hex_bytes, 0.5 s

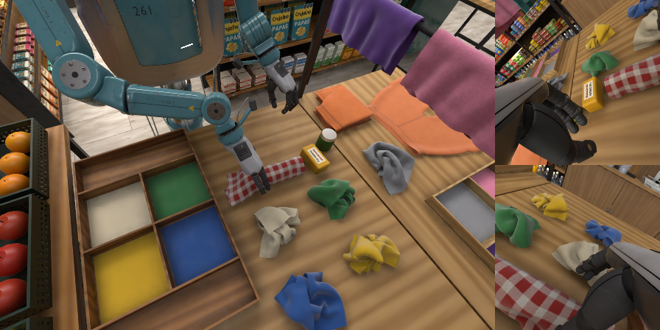R 51 552 322, 26 96 12, 41 0 -91, 94, tips 15 -8 124, 21 101 126, 4 102 126. L 124 497 535, 7 100 -5, -79 9 60, 22, tips 15 -28 124, 21 -66 125, 4 -65 126. Base. Camera 1379, 3 85 53, 100 -4 0

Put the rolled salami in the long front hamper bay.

80080080080080080005D800800800800800800800800800A166958A8779947A052A07FE96A80280169D8027FF69A7FF800800800
